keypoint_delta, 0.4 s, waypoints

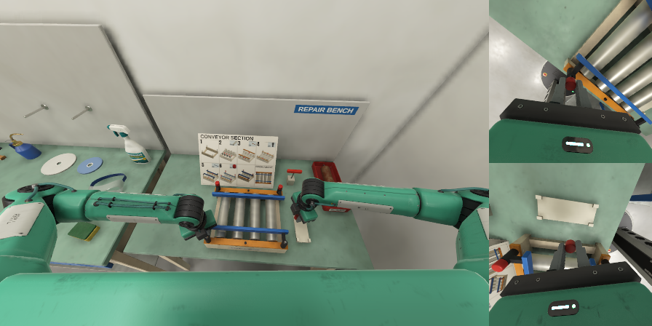R 226 681 281, 0 100 1, 25 1 -97, 21. L -155 646 200, 0 100 1, 89 -1 45, 21. Base. Camera 1675, 0 76 65, 100 0 0

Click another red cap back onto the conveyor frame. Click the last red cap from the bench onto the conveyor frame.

R461473444509501479492501519 L503500499482500491519500510 B500500500
